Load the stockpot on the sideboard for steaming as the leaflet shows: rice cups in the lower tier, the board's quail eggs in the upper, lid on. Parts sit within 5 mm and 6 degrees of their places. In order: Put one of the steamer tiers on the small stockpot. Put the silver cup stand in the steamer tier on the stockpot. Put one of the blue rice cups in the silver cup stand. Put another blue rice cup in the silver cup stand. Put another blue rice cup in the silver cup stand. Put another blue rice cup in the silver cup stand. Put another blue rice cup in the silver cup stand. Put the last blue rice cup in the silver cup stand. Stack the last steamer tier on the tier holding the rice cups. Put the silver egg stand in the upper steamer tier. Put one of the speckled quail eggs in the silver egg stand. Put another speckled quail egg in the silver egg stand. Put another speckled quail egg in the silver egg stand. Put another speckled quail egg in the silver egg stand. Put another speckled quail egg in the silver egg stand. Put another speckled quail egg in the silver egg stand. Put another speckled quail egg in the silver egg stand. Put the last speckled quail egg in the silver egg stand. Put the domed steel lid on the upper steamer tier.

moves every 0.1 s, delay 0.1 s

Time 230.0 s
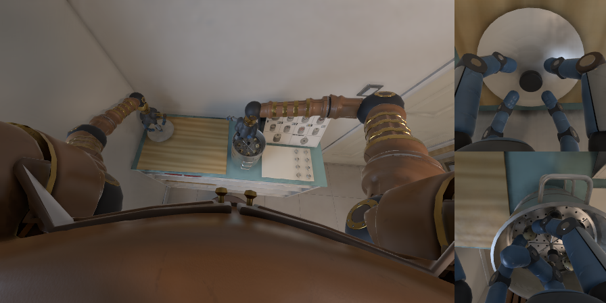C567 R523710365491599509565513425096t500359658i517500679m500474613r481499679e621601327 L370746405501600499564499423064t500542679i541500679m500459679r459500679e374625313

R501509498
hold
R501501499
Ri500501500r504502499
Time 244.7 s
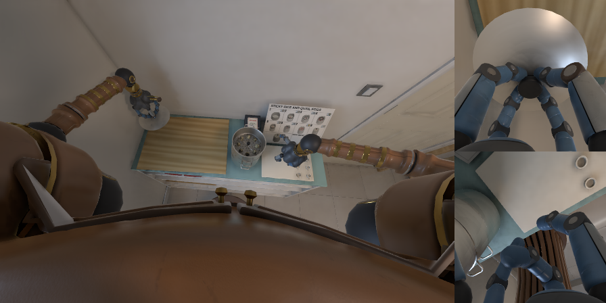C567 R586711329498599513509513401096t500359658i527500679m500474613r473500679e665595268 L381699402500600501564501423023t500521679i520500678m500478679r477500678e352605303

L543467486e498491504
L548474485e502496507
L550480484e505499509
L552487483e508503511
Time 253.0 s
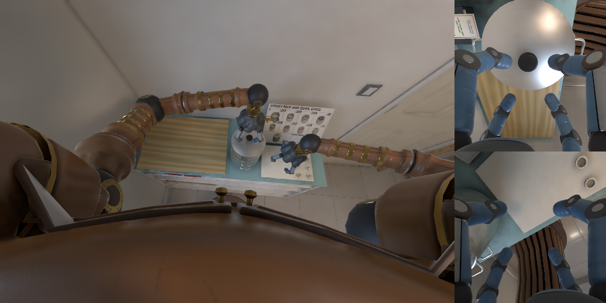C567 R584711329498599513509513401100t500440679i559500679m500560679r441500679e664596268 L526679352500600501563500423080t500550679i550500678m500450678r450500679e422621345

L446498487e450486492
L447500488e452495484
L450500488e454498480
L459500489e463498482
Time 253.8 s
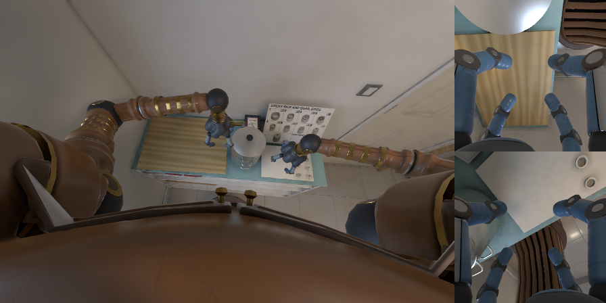C567 R585711329498599513509513401100t500440679i559500679m500560679r441500679e665595268 L491677344500600501563500423080t500550679i550500678m500450678r450500679e388616334

hold
hold
hold
L498499498
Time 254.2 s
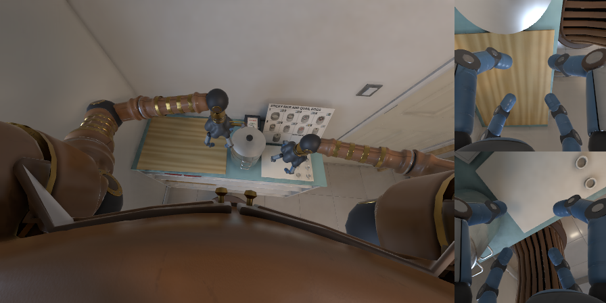C567 R585711329498599513509513401100t500440679i559500679m500560679r441500679e664596268 L491677344500600500564500423080t500550679i550500678m500450678r450500679e388616334

L497499498
hold
hold
hold
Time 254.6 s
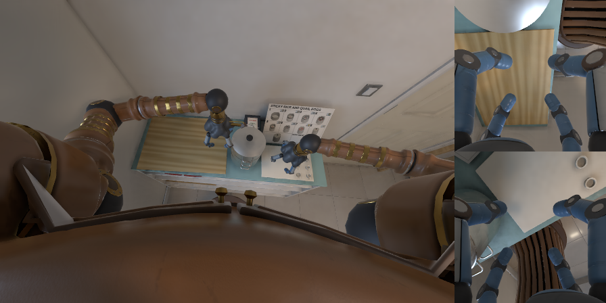C567 R585711329498599513509513401100t500440679i559500679m500560679r441500679e665596268 L491677344500600500564500423080t500550679i550500678m500450678r450500679e388616334

hold
hold
hold
hold
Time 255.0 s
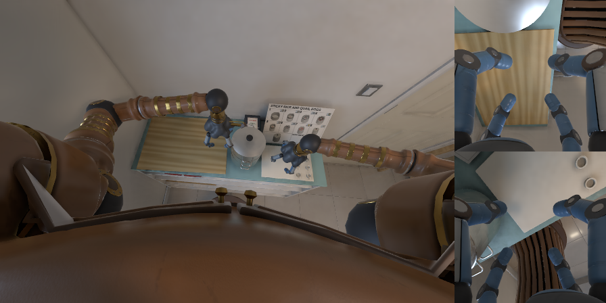C567 R585711329498599513509513401100t500440679i559500679m500560679r441500679e665596268 L491677344500600500564500423080t500550679i550500678m500450678r450500679e388616334

hold
hold
hold
hold
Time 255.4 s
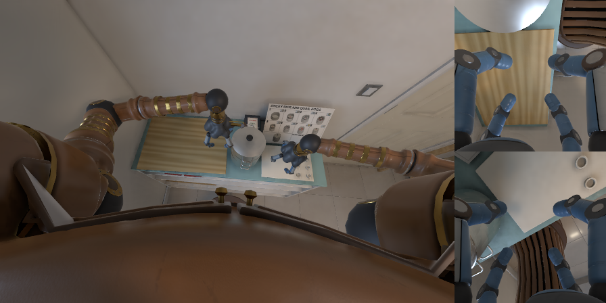C567 R585711329498599513509513401100t500440679i559500679m500560679r441500679e665596268 L491677344500600500564500423080t500550679i550500678m500450678r450500679e388616334

done
